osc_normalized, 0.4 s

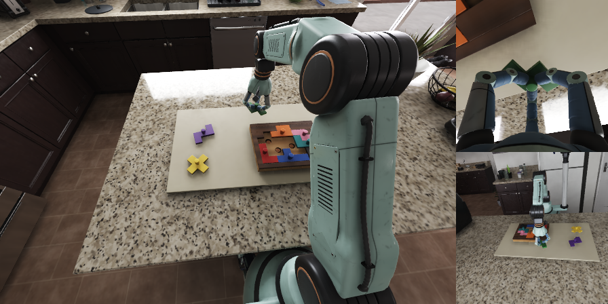R 572 17 74, 0 0 -100, 80 60 0, 12, tips 0 -14 132, 12 6 132, -12 7 132. Base. Camera 45 202 554, 54 -6 -84, -11 -99 0

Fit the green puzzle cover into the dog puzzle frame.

[-0.452, -0.106, 0.120, 0.006, -0.001, 0.682, 1.00, 0.000, 0.026, -0.018, -0.031, -0.020, -0.030, 0.025, -0.018, -0.030, 0.000, 0.000, 0.000]
